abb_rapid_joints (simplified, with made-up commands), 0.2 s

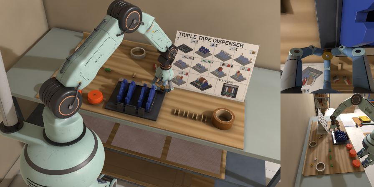R joints 30 43 92 6 39 -93, 459 -276 41, 0 0 -100, 51 86 0, 23, tips 0 -20 132, 18 10 132, -16 9 132. Torso joints 280. Base. Camera -613 -478 1035, 69 21 -69, 32 -95 3
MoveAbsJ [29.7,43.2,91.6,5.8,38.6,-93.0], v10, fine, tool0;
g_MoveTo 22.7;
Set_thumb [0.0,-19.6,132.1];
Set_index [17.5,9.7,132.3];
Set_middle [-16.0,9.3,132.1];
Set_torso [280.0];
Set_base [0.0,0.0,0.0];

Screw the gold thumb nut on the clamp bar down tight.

MoveAbsJ [29.7,43.2,91.7,5.8,38.6,-93.0], v10, fine, tool0;
g_MoveTo 6.0;
Set_thumb [0.0,-8.6,125.8];
Set_index [2.6,1.4,121.8];
Set_middle [-2.3,1.8,122.0];
Set_base [0.0,-0.1,0.0];
